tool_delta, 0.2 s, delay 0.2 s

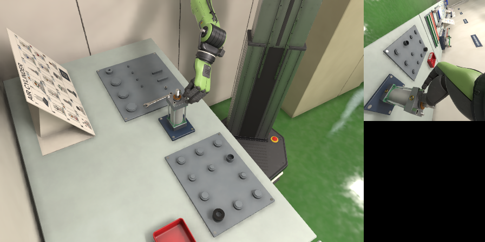R 40 721 704, -61 79 -9, 28 11 -96, 3, tips 16 33 124, 16 60 124, 7 44 74, -10 40 66. Base. Camera 881, 2 77 64, 100 -3 0

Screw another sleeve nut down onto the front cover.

R500500501500500499497t501510497i502490497m500500495r500500495 B500500500
